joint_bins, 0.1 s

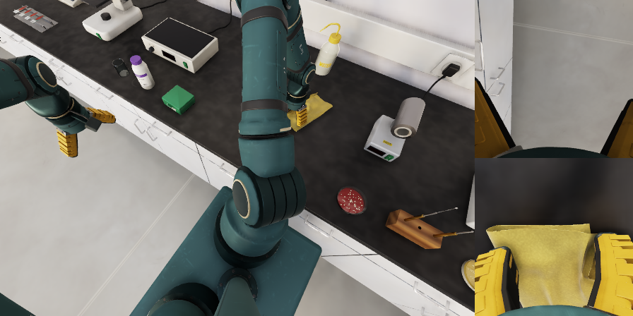R joints 36 38 -51 114 36 29 6, 141 -593 18, -15 6 -99, 92 -35 -16, 61. L joints -38 47 -9 90 -13 55 39, 530 -85 203, 0 0 -100, 0 100 0, 87. Torso joints 117. Camera 44 -52 673, 24 -37 -90, -83 -55 0

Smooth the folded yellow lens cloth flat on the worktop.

127 127 128 130 128 127 128 176 128 128 128 128 128 128 128 254 128
